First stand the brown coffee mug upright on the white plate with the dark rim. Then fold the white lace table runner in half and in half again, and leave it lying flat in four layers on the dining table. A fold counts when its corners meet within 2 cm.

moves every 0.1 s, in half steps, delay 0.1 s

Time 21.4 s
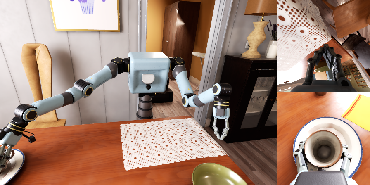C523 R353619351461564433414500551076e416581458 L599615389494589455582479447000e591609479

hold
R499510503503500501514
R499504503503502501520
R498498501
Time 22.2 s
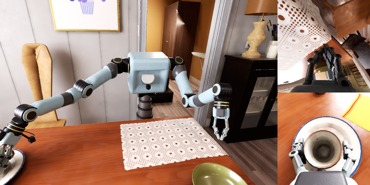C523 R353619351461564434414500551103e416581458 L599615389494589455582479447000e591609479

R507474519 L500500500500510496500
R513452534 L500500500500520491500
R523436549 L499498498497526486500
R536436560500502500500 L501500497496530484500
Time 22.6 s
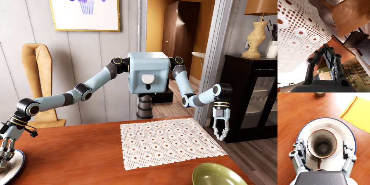C523 R356612356460564434414499551104e412589463 L599615388494589455575475439000e591609479

R549448565 L499500498496532484500
R563470564501500497500 L501502497498532483500
R575488567501498497491 L501500497498532483500
R587502559503494494500 L498500496498534483500
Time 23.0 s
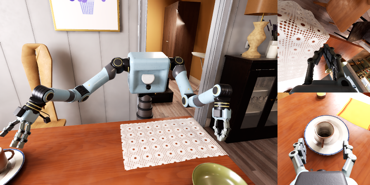C523 R368602369460564434414500551103e402598477 L599616388494589455556465425000e591609479

R596508550505488488483 L498500496499534485500
R599512543506482486500 L500502496499532485500
R601514542506480486490 L501500497496532484500
R603516541506480486500 L501500497496532484500
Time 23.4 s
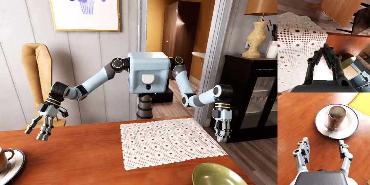C523 R388604379471568432410504543084e396601488 L599616387494589455532459414000e591608478

R602514540506482486486 L501500497496532484500
R602514540506482486500 L501500497498532483500
R603514539506480486487 L499502498498532483500
R604514541506480486500 L498500496498532483500
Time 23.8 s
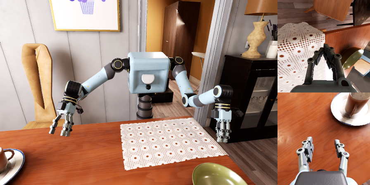C523 R410608387486572432405511531064e394603492 L599616386494589455505455411000e591608478

R604514541506480486487 L500500496498532483500
R604514541506480486500 L501500497496534484500
R604514541506480486487 L501502497497534486500
R604514541506480486500 L501502497499532485500
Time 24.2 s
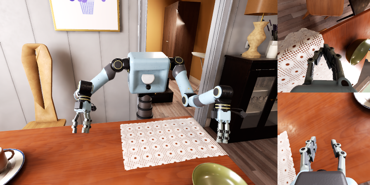C523 R432611395502575434403519518045e398608494 L598617385494589455478454414000e590608478

R604512541507480487487 L500500496498532483500
R606512540507480487500 L498502496498532483500
R606512540504480487487 L501502497496532484500
R606514540504480487500 L501500497496532484500
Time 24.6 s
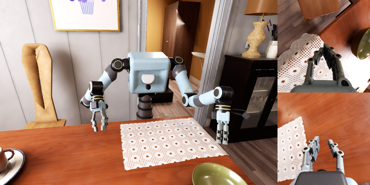C523 R453614403518577439404527505026e409619492 L598617384494589455453458422000e590607477

R605514542506480486487 L499500498498532483500
R605512542506482486500 L498500496498532483500
R603512541507482487493 L501502497499532485500
R594510537505482488500 L501500497497530486500
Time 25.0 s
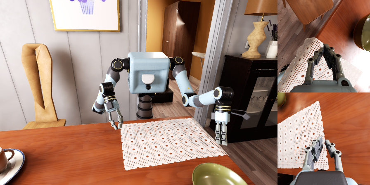C523 R475618412533576444407536494006e428631492 L598618383494589455432464437000e590607477

R580508533503484489495 L501500497498526488500
R556506525503488494500 L497500499498518492500
R535504516503494496500 L500498500499510494500
R517502507
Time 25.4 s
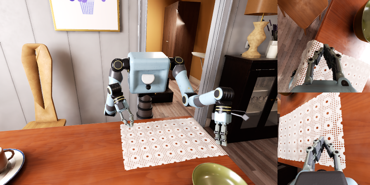C523 R489620417542575450410541486000e448638494 L598618383494589455420469449000e590606477

R505500502501498497500 L500498500500502500500
hold
R498498501500500500500
hold
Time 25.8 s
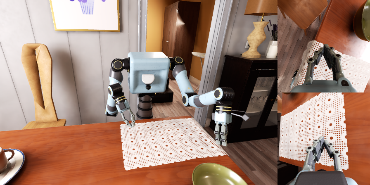C523 R491620418544575451411543485000e450639494 L598618383494589455419469451000e590606477

hold
R500500500
hold
R500500500
R500502500
hold
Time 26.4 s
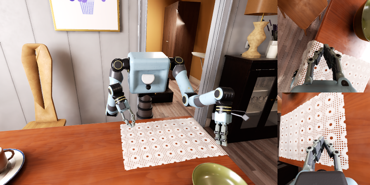C523 R491620418544575451411542485000e451639494 L598618383494589455419469451000e590606477

hold
hold
R498500501
L498500501
Re500492509 Le498494505
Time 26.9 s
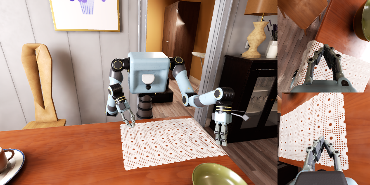C523 R491620418544575451411542485000e450639494 L598618383494589455419469451000e590606477

Re501488515 Le497488508
R501500502e502484521 L501500502e498484510
Re501482524 Le499484512
Re500478527 Le497478513
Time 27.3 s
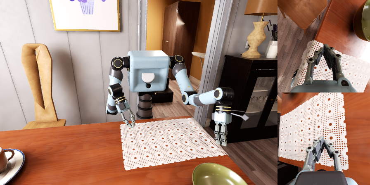C523 R491620418544575451411542485000e450637497 L598618383494589455419469451000e590604478

Re500474530 Le497474513
Re500470531 Le497472515
Re501468533 Le497468515
R501500502e501466533 Le497466515
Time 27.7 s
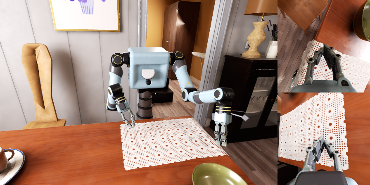C523 R491620418544575451411542485000e450631503 L598618383494589455419469451000e590599481

Re503464532 Le497466515
Re502464530 Le497464513
Re501464529 Le497464513
Re500464527 Le497464513
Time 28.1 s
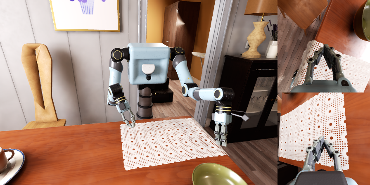C523 R491621418544575451411542485000e451624509 L598618383494589455419469451000e589591483

Re502462526 Le497464511
Re503462523 Le498462510
R501500502e503462523 Le498462510
Re502462521 Le497460508
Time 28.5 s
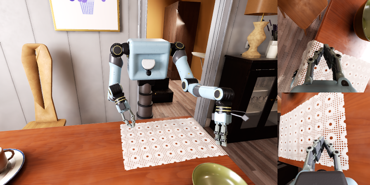C523 R491621418544575451411542485000e451616514 L598618383494589455419469451000e589583485

Re502460521 Le497460508
R501498502e502464517 L499498503e498464505
Re502472512 Le498470505
R499498503e500480509 Le499478503
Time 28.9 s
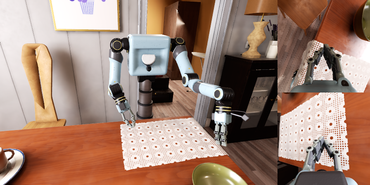C523 R491621418544575451411542485000e452608518 L598618383494589455419469451000e589574487

Re499484507 L500496500e499482503
Le498488501
hold
hold
